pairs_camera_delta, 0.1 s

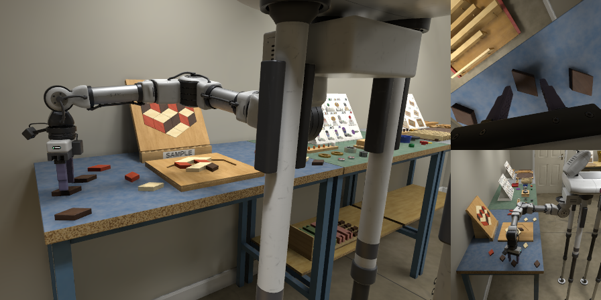R -429 87 800, -2 98 21, -24 -21 95, 52. Base. Camera 300, 2 -98 -21

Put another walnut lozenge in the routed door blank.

position x=+0 y=+11 z=+2 rotation rx=+0.0 ry=+0.0 rz=+0.1 grip=-5 | base forward=+0 left=+0 turn_left=+0.0
